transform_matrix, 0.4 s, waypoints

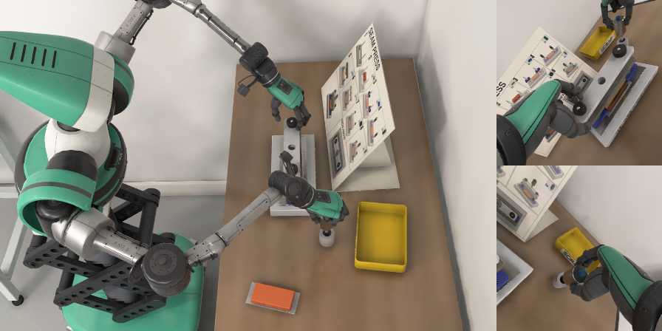R 672 -107 914, 0 0 -100, 99 17 0, 30, tips 15 24 124, 24 70 125, 7 68 125, -10 42 56, -22 42 51. L 574 199 952, 0 0 -100, -91 42 0, 51, tips 15 -13 124, 24 -80 125, 6 -80 125, -10 -40 66, -22 -39 60. Base. Camera 627 -962 2227, -10 61 -78, 99 5 -9
right matrix: -0.172 0.985 -0.004 0.672 0.985 0.172 0.000 -0.107 0.001 -0.004 -1.000 0.914; gripper: 0.030; thumb: 0.015 0.024 0.124; index: 0.024 0.070 0.125; middle: 0.007 0.068 0.125; ring: -0.010 0.042 0.056; little: -0.022 0.042 0.051
left matrix: -0.425 -0.905 -0.005 0.574 -0.905 0.425 0.001 0.199 0.001 0.005 -1.000 0.952; gripper: 0.051; thumb: 0.015 -0.013 0.124; index: 0.024 -0.080 0.125; middle: 0.006 -0.080 0.125; ring: -0.010 -0.040 0.066; little: -0.022 -0.039 0.060
base: 0.000 0.000 0.000

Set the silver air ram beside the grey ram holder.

right matrix: -0.171 0.985 -0.001 0.672 0.985 0.171 -0.002 -0.109 -0.002 -0.002 -1.000 0.892; gripper: 0.015; thumb: 0.017 0.050 0.116; index: 0.022 0.055 0.121; middle: 0.006 0.056 0.121; ring: -0.011 0.042 0.057; little: -0.021 0.042 0.051
left matrix: -0.425 -0.905 -0.004 0.574 -0.905 0.425 0.001 0.199 0.001 0.004 -1.000 0.952; middle: 0.006 -0.079 0.125; little: -0.021 -0.039 0.060
